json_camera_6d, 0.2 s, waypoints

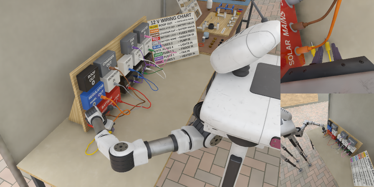R -171 197 1421, 25 44 87, 89 24 -38, 28. Base. Camera 1051, -4 -79 -61
{"arm": {"position": [-0.171, 0.197, 1.421], "rotation": [0.376, -0.867, 0.329, 0.893, 0.244, -0.378], "gripper": 0.028}, "base": [0.000, 0.000, 0.000]}

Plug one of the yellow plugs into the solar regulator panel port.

{"arm": {"position": [-0.170, 0.198, 1.426], "rotation": [0.374, -0.870, 0.322, 0.892, 0.241, -0.383], "gripper": 0.028}, "base": [0.000, 0.000, 0.000]}
